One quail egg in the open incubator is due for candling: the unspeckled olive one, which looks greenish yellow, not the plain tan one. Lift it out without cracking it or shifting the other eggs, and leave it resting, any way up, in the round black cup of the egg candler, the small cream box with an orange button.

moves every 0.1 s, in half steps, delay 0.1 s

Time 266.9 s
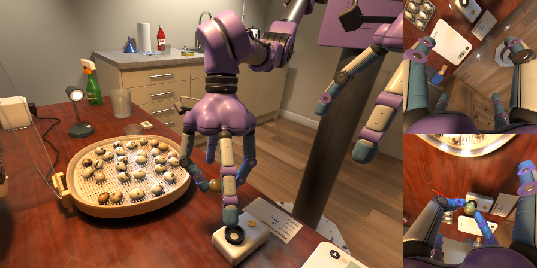C527 R513574334501597474600500505031t500475679i632500668m500525679r368500668 L574534320500600500443500582195t500610679i610500679m500390679r390500679

R528524470498504500500
R524522473498502500500
R521522476
R516520482
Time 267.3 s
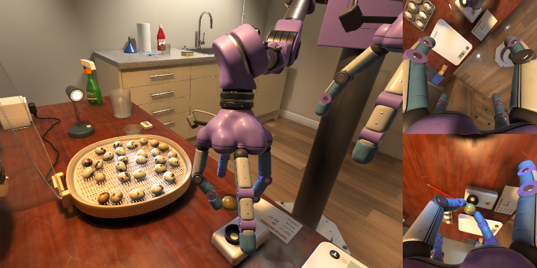C527 R519579328500596473600500503031t500475679i632500668m500525679r368500668 L574534320500600500443500582195t500610679i610500679m500390679r390500679

R513520486
R508518490
R504516493
R505512495
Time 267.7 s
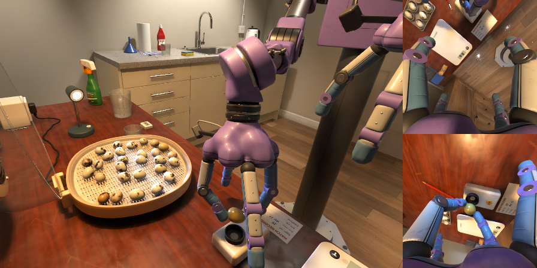C527 R521583325500596473600500503031t500475679i632500668m500525679r368500668 L574534320500600500443500582195t500610679i610500679m500390679r390500679

R503512497
R501508498
R501506498
R501504498
